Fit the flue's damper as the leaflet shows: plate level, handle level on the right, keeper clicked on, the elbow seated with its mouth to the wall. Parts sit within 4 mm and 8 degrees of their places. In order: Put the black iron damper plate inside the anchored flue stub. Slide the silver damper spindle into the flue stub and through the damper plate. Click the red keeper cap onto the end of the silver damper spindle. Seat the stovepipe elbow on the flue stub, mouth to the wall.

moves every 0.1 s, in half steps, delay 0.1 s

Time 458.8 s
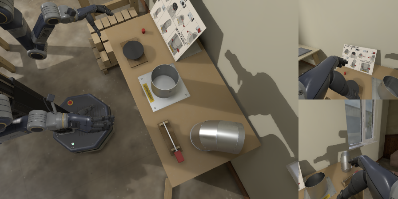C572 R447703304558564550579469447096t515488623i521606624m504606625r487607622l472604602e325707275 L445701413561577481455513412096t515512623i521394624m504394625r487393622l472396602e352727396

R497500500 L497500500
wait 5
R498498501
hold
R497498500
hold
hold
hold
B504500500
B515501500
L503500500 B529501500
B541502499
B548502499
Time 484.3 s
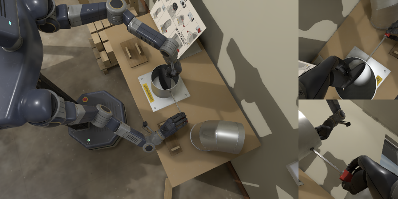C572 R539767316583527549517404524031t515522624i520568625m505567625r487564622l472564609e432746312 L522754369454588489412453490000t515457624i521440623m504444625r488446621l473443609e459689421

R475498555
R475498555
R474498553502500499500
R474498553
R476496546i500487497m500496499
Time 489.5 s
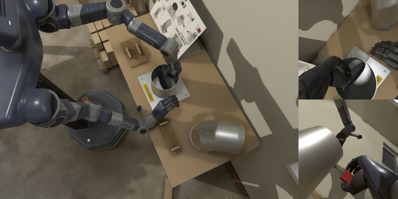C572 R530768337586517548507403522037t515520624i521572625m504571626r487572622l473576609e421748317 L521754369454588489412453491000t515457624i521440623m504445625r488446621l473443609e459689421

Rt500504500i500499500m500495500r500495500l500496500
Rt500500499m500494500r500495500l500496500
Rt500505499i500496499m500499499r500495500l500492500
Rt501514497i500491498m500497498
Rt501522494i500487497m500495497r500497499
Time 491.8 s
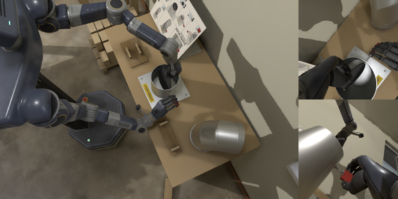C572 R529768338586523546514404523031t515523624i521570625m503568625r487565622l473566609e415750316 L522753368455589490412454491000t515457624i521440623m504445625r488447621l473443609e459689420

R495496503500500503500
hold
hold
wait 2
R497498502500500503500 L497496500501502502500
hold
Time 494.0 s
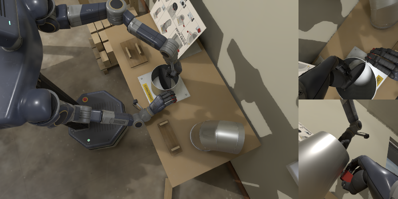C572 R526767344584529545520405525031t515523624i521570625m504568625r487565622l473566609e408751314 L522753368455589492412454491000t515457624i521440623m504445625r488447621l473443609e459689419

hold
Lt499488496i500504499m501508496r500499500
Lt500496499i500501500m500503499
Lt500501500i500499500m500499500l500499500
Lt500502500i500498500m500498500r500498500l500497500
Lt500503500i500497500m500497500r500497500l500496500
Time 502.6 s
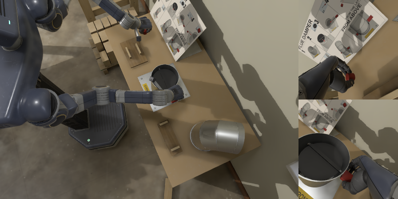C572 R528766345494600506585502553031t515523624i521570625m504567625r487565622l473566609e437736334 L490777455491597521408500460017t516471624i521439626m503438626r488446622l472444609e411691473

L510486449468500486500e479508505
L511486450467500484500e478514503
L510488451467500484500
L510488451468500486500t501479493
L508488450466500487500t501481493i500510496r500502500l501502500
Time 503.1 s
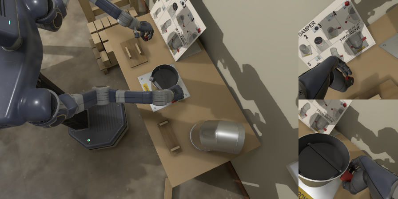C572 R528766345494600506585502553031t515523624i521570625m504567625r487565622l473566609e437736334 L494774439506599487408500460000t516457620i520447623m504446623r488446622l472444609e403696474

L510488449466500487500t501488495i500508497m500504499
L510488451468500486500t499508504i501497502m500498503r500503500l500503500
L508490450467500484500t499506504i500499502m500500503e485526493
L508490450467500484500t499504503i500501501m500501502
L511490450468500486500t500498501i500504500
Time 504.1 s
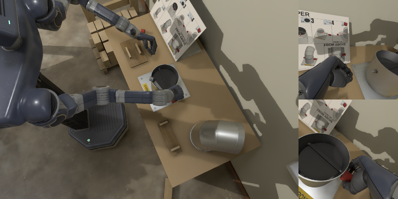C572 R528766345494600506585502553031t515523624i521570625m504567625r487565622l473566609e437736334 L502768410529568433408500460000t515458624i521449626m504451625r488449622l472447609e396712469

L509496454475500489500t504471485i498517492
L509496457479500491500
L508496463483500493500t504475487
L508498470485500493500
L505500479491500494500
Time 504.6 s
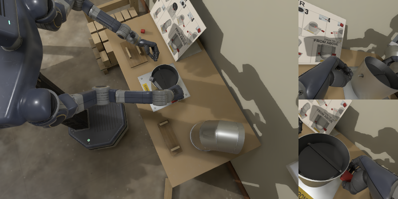C572 R528766345494600506585502553031t515523624i521570625m504567625r487565622l473566609e437736334 L505767399534551421408500461000t515454623i523449626m505451625r488449622l472447609e398718465

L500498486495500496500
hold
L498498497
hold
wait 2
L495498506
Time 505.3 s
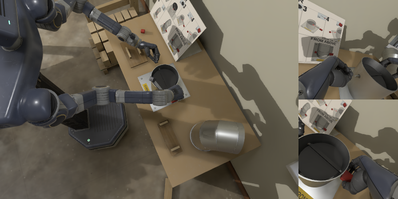C572 R528766345494600506585502553031t515523624i521570625m504567625r487565622l473566609e437736334 L505767397535548420408500461000t515454623i523449626m505451625r488449622l472447609e398720463

L489494513
L484492519504500502500
L481490521510502503500
L480490517517504503500
L479494512522504504500
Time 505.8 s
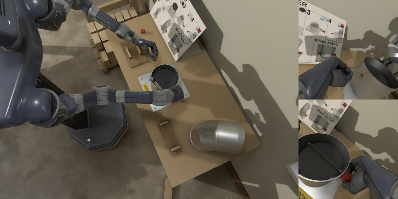C572 R528766345494600506585502553031t515523624i521570625m504567625r487565622l473566609e437736334 L502765402533553422408501462000t515454623i523449626m505451625r488449622l472447609e395715467

L482496503529506506500
L485498496535508507500e504498502
L487498495535510507500e516488506
L487500495534512510500
L485500496534514513500
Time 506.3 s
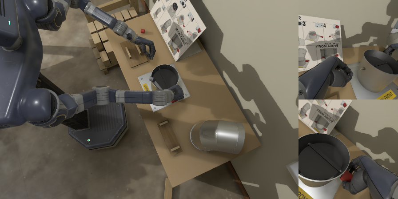C572 R528766345494600506585502553031t515523624i521570625m504567625r487565622l473566609e437736334 L498766403524575439405505469000t515454623i523449626m505451625r488449622l472447609e396713468

L485500496534514513500
L485500496532516514500
L485498496529518516500
L486498498527520517500
L487498499526522516500
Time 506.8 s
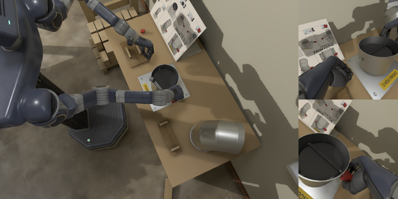C572 R528766345494600506585502553031t515523624i521570625m504567625r487565622l473566609e437736334 L493767404504593462401498485000t515454623i523449626m505451625r488449622l472447609e410699471

L487500502523524515500t503483492i497512495m500503498r500498500l500498500
L485498503522526514500t501497499i498503498m500497500r500496500l500496500
L486498505521528512500t500515502i499489500m499486501r500486501l500487500e547440486
L485500506519530513500t500508502i500496500m499494501r500496500l500496500
L486498508515532511500t500514501i500489500m499489500r500492499l500492500
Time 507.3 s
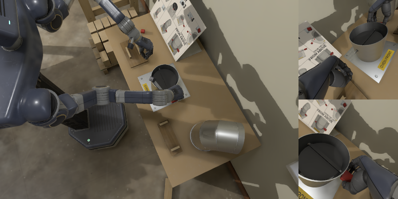C572 R528766345494600506585502553031t515523624i521570625m504567625r487565622l473566609e437736334 L489767406484598485401486508002t515460624i521444625m504443625r487441623l472439610e422682469

L484500509513534511500t500517500i500485500m500486500r500492499l500488500
L487500512511536509500t500522500i500480500m500480500r500479500l500484501
L486502515509536506500i500484500m500484500l500487500
L486502518506536505500l501490499
L484502519506536505500
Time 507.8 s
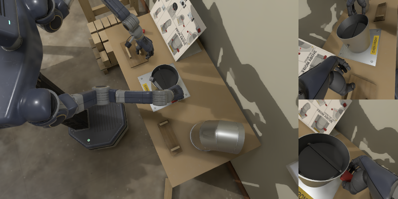C572 R528766345494600506585502553031t515523624i521570625m504567625r487565622l473566609e437736334 L485768410474597502410475537048t515485625i521421626m504421625r487421622l472422610e424678468

Rt499529490m500493498r501493497 L484504519505538507500
L482504520502538506500e497510502
Re504500499 L483504522501538504500
L483504524501538504500
L484504526496538505500
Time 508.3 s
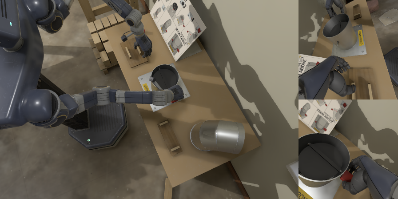C572 R528766345494600506585502553031t515523624i520569625m503567625r487564621l473566609e437736334 L481769416472595515431469565052t515487625i521420626m504420625r487420622l473418609e422680469

Rr501495498 L481506526493538505500
L483504527495536503500
L483504527492536503500
L481504528491538504500
L481504528490536503500
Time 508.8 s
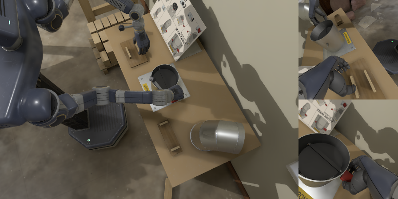C572 R528766345494600506585502553031t515523624i520570625m503568625r488565621l473566609e437736334 L477770424474595518459472587052t515487625i521420626m504420625r487420622l473418609e417688471

L481504528488536501500
L479502530488536501500e499514498
L479502530487536502500e500512497
L480502531486534500500e502516496
L480504531484534499500e498516497
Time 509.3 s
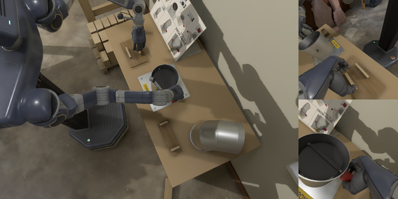C572 R528766345494600506585502553031t515523624i520570625m503568625r488565621l473566609e437736334 L472772432478597514492483598052t515487625i521420626m504420625r487420622l473418609e415692471

L479502530482532498500e502516496
L481502526484528499500
L485502523487524499500
L487500516490518500500
L491498509494512499500
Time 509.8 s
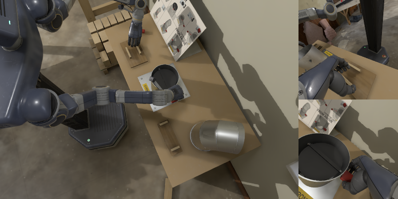C572 R528766345494600506585502553031t515523624i520570625m503568625r488565621l473566609e437736334 L468773439482598506516497599052t515487625i521420626m504420625r487420622l473418609e414695471

L495498503
L497498500500502500500
hold
hold
hold
R495498496 B501501500
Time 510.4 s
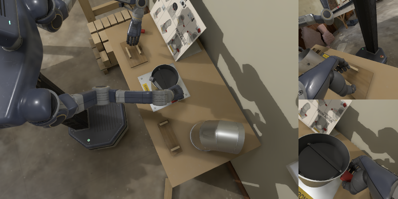C572 R528766345494600506585502553031t515523624i520570625m503568625r488565621l473566609e437736334 L467772441483598504522500598052t515487625i521420626m504420625r487420622l473418609e415696470

R493498493 B503503500
R491498491 B504504500
R490498490 B505505500
R488498487 B505506500
R486498483 B506507500
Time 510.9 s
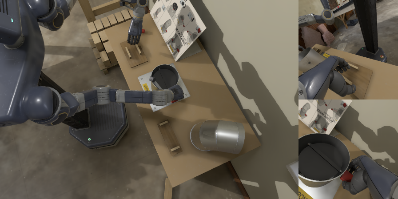C572 R528766345494600506585502553031t515523624i520570625m503568625r488565621l473566609e437737336 L469772443483598504522500598052t515487625i521420626m504420625r487420622l473418609e416696473

R484498482 B508508500
R482498478t500529491i501483495m501492497r500495498 B509509500
R483498476 B509510500
R481498477 B510510500
R480498475 B510511500
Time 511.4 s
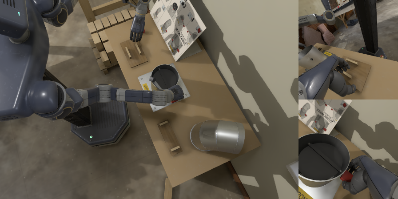C572 R528766345494600506585502552031t515523624i522570625m504568625r487565621l473566609e439740339 L473772449483598504522500598052t515487625i521420626m504420625r487420622l473418609e420696479

R479498473 B510512500
R479498473 B511512500
R477498475 B511511500
R477498475 B511511500
R479498473t501529490r500496499 B511512500
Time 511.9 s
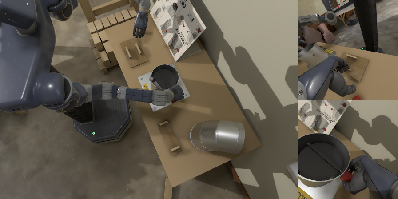C572 R528766345494600506585502552031t515523624i522570625m504568625r487565621l473566609e441742343 L477773456483598504522500598052t515487625i521420626m504420625r487420622l473418609e425696486

R479498473 B511512500
R478498476 B510511500
R479498478 B510510500
R480498480 B509509500
R483498483 B508508500
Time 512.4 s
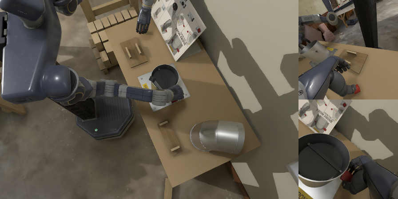C572 R528766345494600506585502552031t515523624i522570625m504568625r487565621l473566609e443744347 L482773463483598504522500598052t515487625i521420626m504420625r487420622l473418609e429696493

R484498484 B507508500
R485498486e501498502 B506507500
R487498489 B505506500
R489498491 B504505500
R491498494 B503503500
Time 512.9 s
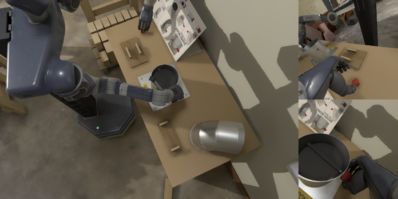C572 R528766345494600506585502552031t514523624i522570625m504568625r487565621l473566609e444745350 L485772467483598504522500598052t515487625i521420626m504420625r487420622l473418609e432696497

R492498499 B502502500
hold
hold
hold
R497498500500500500500 L497508500
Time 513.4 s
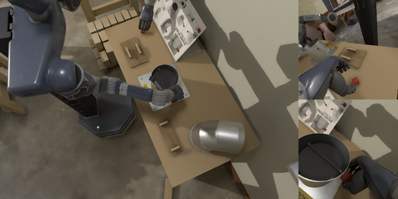C572 R528766345494600506585502552031t514523624i522570625m504568625r487565621l473566609e445745351 L485772468483598504522500598052t515487625i521420626m504420625r487420622l473418609e432696497

L497518500
Rt502529491i499483495 L499532498
L499544498500502500500
L500550500
L500548500e517522483
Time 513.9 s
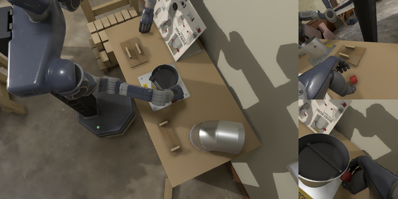C572 R528766345494600506585502552031t515523624i522570625m504568625r487565621l473566609e445745351 L485782468483598504523500597052t515487625i521420626m504420625r487420622l473418609e435702494

L499538498
L499528498
L497516500
L499508498
hold
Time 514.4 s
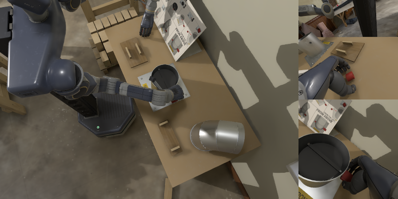C572 R528766345494600506585502552031t515523624i522570625m504568625r487565621l473566609e445745351 L485790468483598504523500597052t515487625i521420626m504420625r487420622l473418609e437705492

hold
L497498500t500494500i500505500m500504500r500505500l500504500
Lm500505500l500505500
Lt500494500i500505500m500505500r500505500l500505500
Lt500495500i500506500m500505500r500506500l500505500
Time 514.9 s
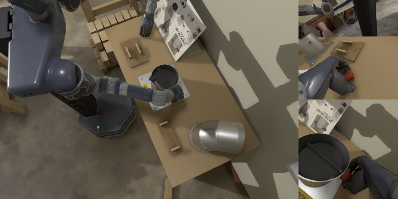C572 R528766345494600506585502552031t515523624i522570625m504568625r487565621l473566609e445745351 L485790468483598504523500597042t515481625i521424626m504424625r488424622l473422609e437705492

Lt500496500i500506500m500505500r500506500l500505500
Rt503529490 Lt500495500i500506500m500505500r500506500l500505500
Lt500495500i500506500m500505500r500506500l500505500
Lt500495500i500506500m500505500r500506500l500505500
Lt500495500i500506500m500505500r500506500l500505500
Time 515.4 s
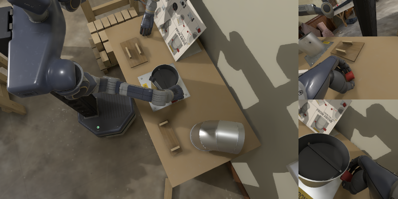C572 R528766345494600506585502552031t515523624i522570625m504568625r487565621l473566609e445745351 L486790468483598504523500597026t515474625i521434626m504432625r488434622l472430609e437705492

Lt500495499i500507499m500505500r500506500l500505500
Lt500499499i500502499m500505500r500506500l500505500
Lt500498499i500502499m501500500l500506500
Lt501486497i499507498m500501499l500505500
Lt503474492i499513496m500504498
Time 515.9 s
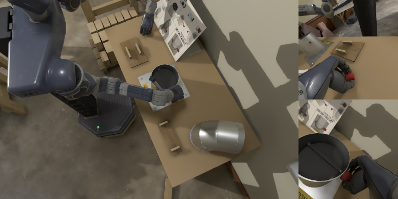C572 R528766345494600506585502552031t515523624i522570625m504568625r487565621l473566609e445745351 L486790468483598504523500597021t515472624i521437625m504435625r488442622l472439609e437705492

Lt504468488i499518494m500508497
Lt504471488m500509496
Li499520493m501510496r500501500l500501500
Lt503473489
Li498521492
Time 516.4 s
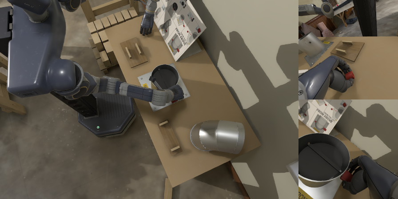C572 R528766345494600506585502552031t515523624i522570625m504568625r487565621l473566609e445745351 L485790468483598504523500597018t515469624i522436626m504434625r488442622l472441609e437705492

hold
L497490500
L496482498
L498472497502500499500
L499464496503498498500
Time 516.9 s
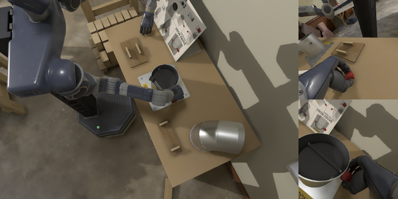C572 R528766345494600506585502552031t515523624i522570625m504568625r487565621l473566609e445745351 L485787468483598504523500597018t515469624i521436626m505435625r488443622l472441609e435704493

L500464490507494495500e489474515
L503470480510490490500
L506480471515486487500
L509488464518480484500
L511494460517476483500
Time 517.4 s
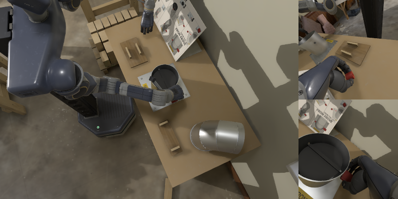C572 R528766345494600506585502552031t515523624i522570625m504568625r487565621l473566609e445745351 L488780462491599515511486598018t515469624i521436626m505435625r488443622l472441609e430698498

L513496459516474481500e487484509
L514498458513472481500e493482507
L517498458510470480500
L519496457504470482500
L519496457501468484500m500511495
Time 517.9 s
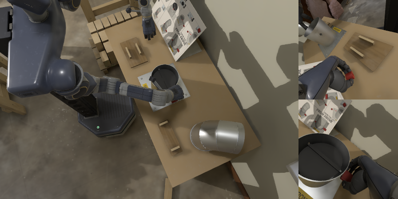C572 R528766345494600506585502552031t515523624i522570625m504568625r487565621l473566609e445745351 L493780452502597525484475596018t515469624i521436626m505435625r488443622l472441609e428694499

L519498457499466488500
L519498457497464490500
L520498459494464492500e521498492
L520496459492464496500e526502489
L518496460492464499500e521514488
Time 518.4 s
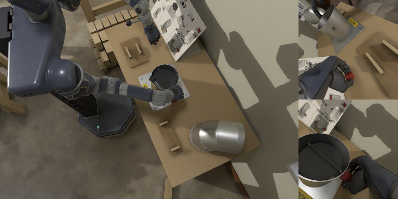C572 R528766345494600506585502552031t515523624i522570625m504568625r487565621l473566609e445745351 L499779440502597523449481584018t515469624i520436626m504435625r488443622l472441609e433694498

L518494460490464500500
L517494461491462501500
L514492461491462501500
L513490464493464500500
L510490463493464500500
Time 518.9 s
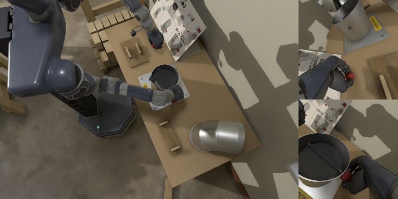C572 R528766345494600506585502552031t515523624i522570625m504568625r487565621l473566609e445745351 L504778429495599515423487562018t515469624i520436626m504435625r488443622l472441609e437701494

L509490464493464500500
L507488465493464500500
L504486465492462499500
L502486464492462499500e508532477
L500484466493464497500
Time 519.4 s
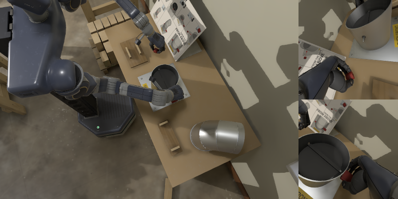C572 R528766345494600506585502552031t515523624i522570625m504568625r487565621l473566609e445745351 L506775420492599505407490536018t515469624i520436626m504435625r488443622l472441609e438709489

L498482467492464496500
L495484469492464496500
Rt504529491i499482495m500491497r501496499 L495482469492464496500
L494480470492464496500e511528470
L491482470491466494500e511526470
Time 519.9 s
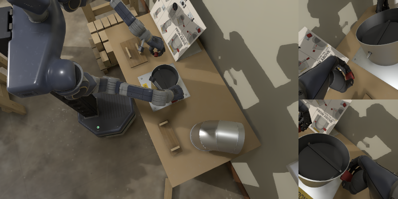C572 R528766345494600506585502552031t515523624i521570625m504568625r487566621l473566609e445745351 L506770410495600494400495499018t515469624i520436626m504435625r488443622l472441609e440720480

L490482473491466494500e508528470
L487480475491464494500t502474490e508528467
L487482475491466494500
L489484474492470496500
L496490473495478496500
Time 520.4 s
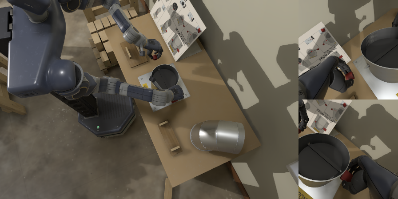C572 R528766345494600506585502552031t515524624i521570625m504568625r488566621l473566609e445745351 L504765403504599486405499468018t515469624i520436626m504435625r488443622l472441609e442728471

L500496473495484496500
L501502474
L504504478500496500500
L504504485
L503502490
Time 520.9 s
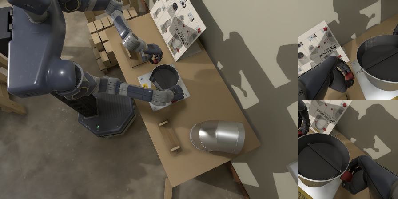C572 R528766345494600506585502553031t515523624i521570625m504568625r488566621l473566609e445745351 L506766396506599484408500460018t515469624i520436626m504435625r488443622l472441609e446730464

hold
hold
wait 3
L497498502
hold
hold
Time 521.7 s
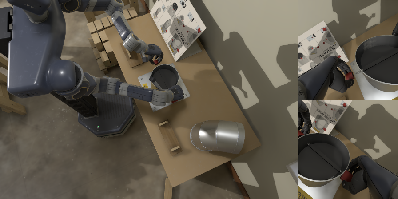C572 R528766345494600506585502552031t515523624i521570625m504568625r488566621l473566609e445745351 L506766396507599484408500460018t515469624i520436626m504435625r488443622l472441609e446730464

hold
L496500498498500497500
L498500497495500496500
L498500494493500497500
L501500492492500496500e495500503
L500500490493500497500
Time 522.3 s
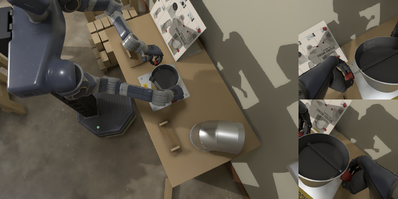C572 R528766345494600506585502552031t515524624i521570625m504568625r488566621l473566609e445745351 L506766395508598480408500460018t515469624i520436626m504435625r488443622l472441609e445731465

L502500489
L502500489
L503500490
Rt502529490m501490496 L501498494
L499498496
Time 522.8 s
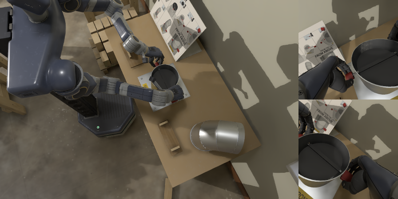C572 R528766345494600506585502553031t515523624i521570625m504568625r488566621l473566609e445745351 L507767392509597478408500460018t515469624i520436626m504435625r488443622l472441609e446731463

L499498496
L499498496
R497498502 L500498493
R495498503 L500498490
R495498506 L502498489
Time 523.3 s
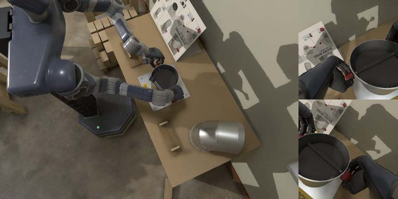C572 R528766345494600506585502552031t515523624i521570625m504568625r488566621l473566609e445745351 L508767390509597478408500460018t515469624i520436626m504435625r488443622l472441609e447731462

R493498510 L503498490499500498500
R493498510 L502498489
R492498513 L501498487
hold
Rt505529491i499482495 Lt507473490
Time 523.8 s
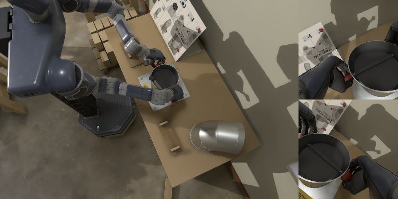C572 R528766345495600505586502551031t513523624i521570625m504568625r487566621l473566609e444745351 L509767389509597479409500459018t511469624i520437626m504435625r488443622l472441609e448730460

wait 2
R494498509t507530490m501491496
R495498506 L495498493t508473490
R495498503 L496498498
R497498500 L494498502
R497498500 L492498503
R498498497 L492498506
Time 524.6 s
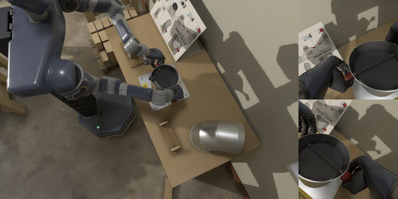C572 R528766345494600506585502552031t514523624i520569625m505568625r488566621l473566609e444745351 L509767390510597478408500460018t515470624i520437626m504436625r488443622l472441609e447731461

L493498507
L494498509
hold
hold
Rt503523494i500487497m500493498r500497499 Lt501479493i500515495m500507497
